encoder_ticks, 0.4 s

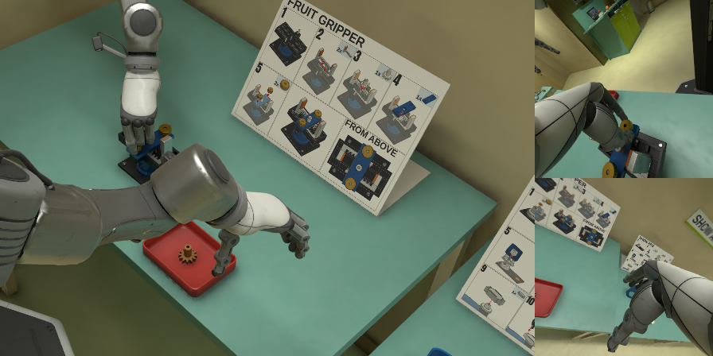R joints -10 113 -25 134 32 -30 82, 472 -456 256, 0 0 -100, 100 0 0, 104, tips 9 -10 133, 25 112 135, 7 113 135, -11 113 131. L joints 88 36 -125 101 -24 17 83, 447 -6 99, 1 0 -100, 40 92 0, 10, tips 16 -32 134, 17 -68 135, 7 -48 68, -11 -47 60. Torso joints 820. Base. Camera 93 -1075 1132, 38 60 -70, 89 -45 9
1935,3335,1765,3572,2408,1712,2979,104,9,-10,133,25,112,135,7,113,135,-11,113,131,3048,2457,627,3194,1771,2244,2990,10,16,-32,134,17,-68,135,7,-48,68,-11,-47,60,820,0,0,2048

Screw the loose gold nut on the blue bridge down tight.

1936,3329,1765,3572,2408,1708,2975,104,9,-10,133,25,112,135,7,113,135,-11,113,131,3064,2322,661,2981,1681,2677,2661,0,16,-46,130,19,-55,131,7,-48,68,-11,-47,60,822,0,0,2048
